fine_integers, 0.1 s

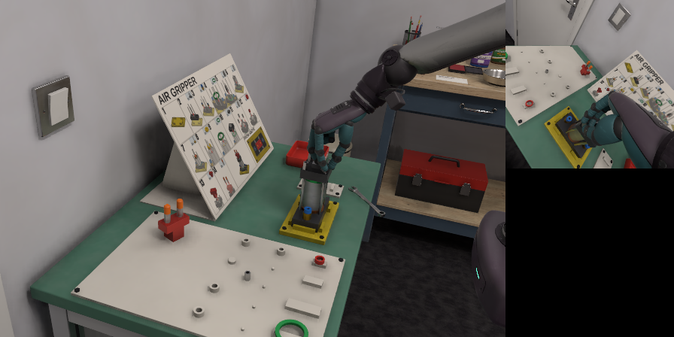R 469 -19 153, -1 0 -100, 93 36 -1, 0, tips 15 39 124, 24 54 126, 6 53 125, -10 42 56, -22 42 51. Base. Camera 344 881 588, 27 -85 -46, -94 -33 6
46888,-1939,15255,-17685,-25874,54,0,1510,3861,12423,2418,5353,12587,603,5291,12487,-982,4203,5640,-2201,4158,5117,0,0,0

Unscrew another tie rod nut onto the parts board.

46997,-1958,15216,-12924,-28603,-36,0,1607,4998,12038,2221,4657,12335,586,4808,12253,-996,4133,5663,-2140,4088,5190,3,-4,-1
